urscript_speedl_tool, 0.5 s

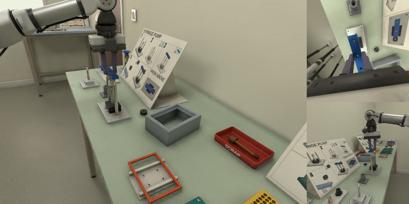R -148 223 642, 0 100 0, 88 0 48, 23. Base. Camera 397, 2 48 88, 100 -3 0

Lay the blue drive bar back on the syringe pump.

speedl(in_tool([-0.001, 0.000, 0.041, 0.00, 0.00, 0.00]), a=5)
rq_move(254)
set_base([0.000, 0.000, 0.000])
